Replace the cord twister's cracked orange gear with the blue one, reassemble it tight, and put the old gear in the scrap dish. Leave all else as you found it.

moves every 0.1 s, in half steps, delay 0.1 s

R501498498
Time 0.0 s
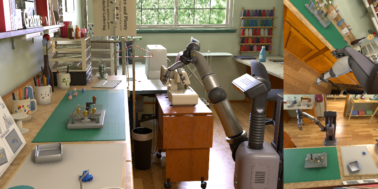C513 R543586687500600500400500507080t513490603i518589604m503589605r489590602e592596645

hold
R501500498e498494492
Re497490483
Re492484476
Re492480473
Re491474467
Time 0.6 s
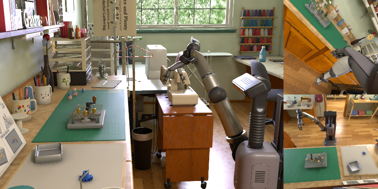C513 R543586687500600500400500507080t513490603i518589604m503589605r489590602e592594643

Re490470464
Re488466463
R499500497e488464463
Re487462462
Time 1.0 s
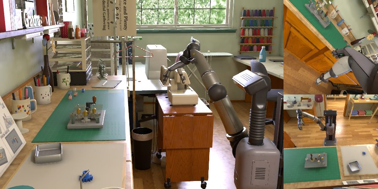C513 R543586687500600500400500507080t513490603i518589604m503589605r489590602e590590637

Re487460462
Re487458462
Re487456465
Re486454467
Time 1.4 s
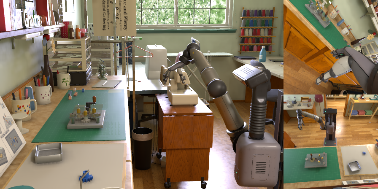C513 R543587687500600500400500507080t513490603i518589604m503589605r489590602e588583631

Re488454468
Re488454471
Re489454473
Re488454475
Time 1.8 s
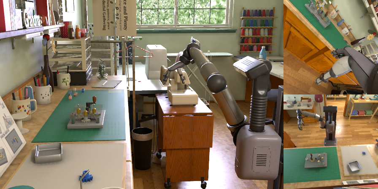C513 R543587687500600500400500507080t513490603i518589604m503589605r489590602e586576626

Re487454477
Re488454478
Re489454481
Re490454483
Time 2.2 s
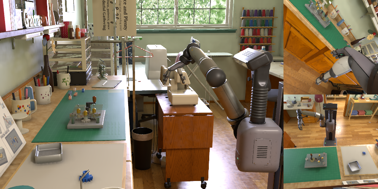C513 R543587687500600500400500507080t513490603i518589604m503589605r489590602e584568622

Re490454483
Re488454485
Re488454485
Re489454488
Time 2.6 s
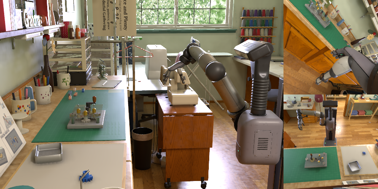C513 R543587687500600500400500507080t513490603i518589604m503589605r489590602e583560619

Re489454491
Re489454491
Re488454492
Re490458493
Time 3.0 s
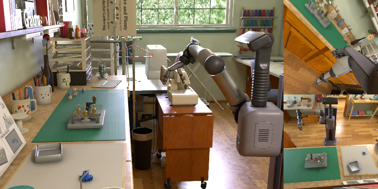C513 R543587687500600500400500507080t513490603i518589604m503589605r489590602e581553617

Re492464494
R501496498e492470497
R501496498e494476498
Re494480498
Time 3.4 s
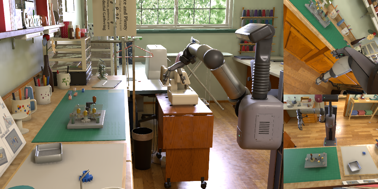C513 R543587687500600500400500507080t513490603i518589604m503589605r489590602e579546616

hold
Re497486498
hold
hold
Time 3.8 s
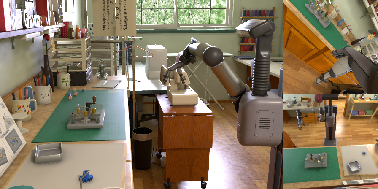C513 R543587687500600500400500507080t513490603i518589604m503589605r489590602e578544616

hold
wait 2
Rr500499500
Ri501500500r500485501
Ri502500500m501500500r501459492
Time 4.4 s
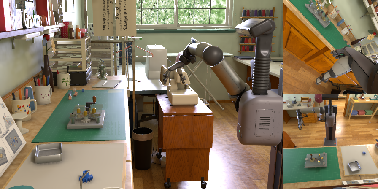C513 R543586687500600500400500507080t513490603i518589604m503589605r489589602e578543616

Rm502500500r502447467
Rr502462457
Rr502484465
hold
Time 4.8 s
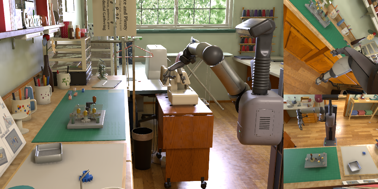C513 R543586687500600500400500507080t513490603i520589604m505589605r491534567e578543616

Rr500499494
R501494498r500500496
R501474498
R501448498
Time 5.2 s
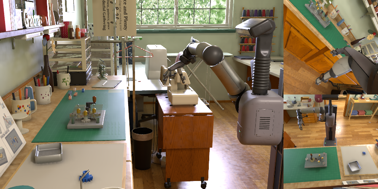C513 R543586687500600500400500507080t513489603i520589604m505589605r492534557e578543616

R502432497
R501430496
R502450497
R499472497
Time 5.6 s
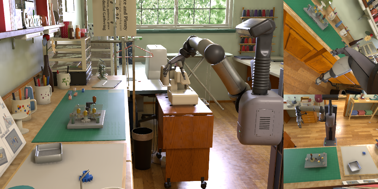C513 R543576687500600500400500507080t513489603i520589604m505589605r492534556e580541616

hold
R499496497
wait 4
R501496496
hold
hold
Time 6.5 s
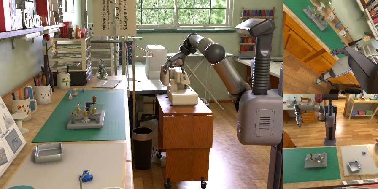C513 R543574687500600500400500507080t513489603i520589604m505589605r492534556e581541617

hold
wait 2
R494498501504500501500
R487500505509498501500
R472502513515496503500e499498502
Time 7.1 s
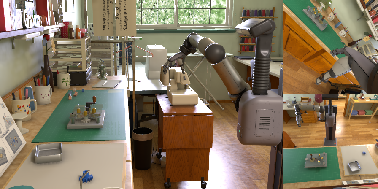C513 R542574687500600501400500507080t513489603i520589604m505589605r492534556e581541617

R459502518523494506500e501496503
R444502525529492507500e502496504
R431498528537490510500e501500503
R415496530543488515500e499500504
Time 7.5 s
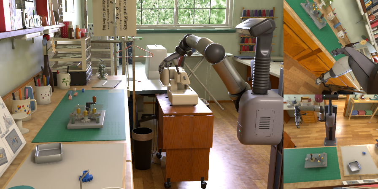C513 R535574691497599513400496503080t513489603i520589604m505589605r492534556e581540617

R401490530549488516500e498500503
R390482527554490520500e498500503
R380472521558492522500e498500503
R374462512560492529500e501502503
